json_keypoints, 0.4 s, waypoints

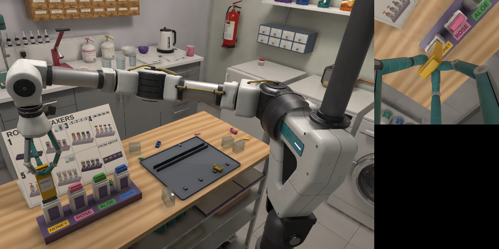R 721 -178 251, 3 -3 -100, -68 73 -4, 12, tips 0 -23 199, 1 5 199, -8 3 197. Base. Camera 395 517 811, -13 -86 -49, -99 12 6
{"arm": {"points": [716.7, -174.4, 371.3, 731.5, -189.3, 252.1, 709.9, -166.2, 250.7], "thumb": [0.0, -23.0, 199.1], "index": [1.0, 4.6, 198.5], "middle": [-8.3, 3.1, 197.1]}, "base": [0.0, 0.0, 0.000]}

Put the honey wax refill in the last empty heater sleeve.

{"arm": {"points": [713.5, -177.3, 360.8, 726.1, -186.5, 241.4, 712.7, -171.7, 240.5], "thumb": [0.0, -1.6, 192.1], "index": [-6.8, -15.4, 191.4], "middle": [-0.9, -7.7, 192.9]}, "base": [0.0, 0.1, 0.000]}
